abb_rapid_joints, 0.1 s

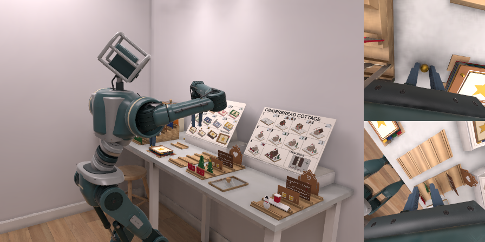R joints 106 30 -90 98 -76 96 -3, 443 -96 231, 0 0 -100, 95 -31 0, 28. L joints 99 62 -121 105 -92 67 36, 426 328 14, 0 1 -100, -10 -99 -1, 26. Torso joints 353. Base. Camera -619 -1310 574, 61 77 -20, 79 -61 3
T_ROB_R: MoveAbsJ [105.7,29.9,-89.7,98.3,-75.5,96.1,-2.8], vmax, fine, tool0;
T_ROB_R: g_MoveTo 28.0;
T_ROB_L: MoveAbsJ [98.9,62.3,-121.2,104.8,-92.1,66.8,35.8], vmax, fine, tool0;
T_ROB_L: g_MoveTo 26.0;
Set_torso [352.9];
Set_base [0.0,0.0,0.0];

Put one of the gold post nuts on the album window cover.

T_ROB_L: MoveAbsJ [99.0,62.4,-121.1,104.9,-92.0,67.0,35.8], vmax, fine, tool0;
T_ROB_L: g_MoveTo 22.9;
Set_base [-0.1,-0.2,0.0];
